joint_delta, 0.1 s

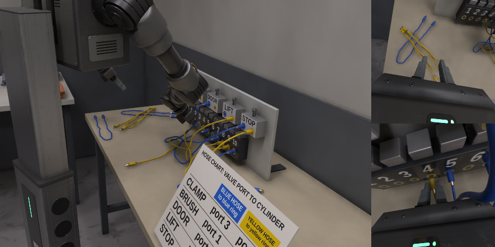R joints 42 3 -83 61 -8 -72 106, 597 -51 68, 61 -23 -76, -36 -93 -1, 14. L joints -1 47 -5 114 -57 -31 62, 467 348 196, 56 -32 -76, -50 -87 0, 30. Torso joints 943. Base. Camera -530 -1060 687, 67 65 -37, 70 -71 3

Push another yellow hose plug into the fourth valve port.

R503495508477496519493486 L503499498497499500500500 B500500500
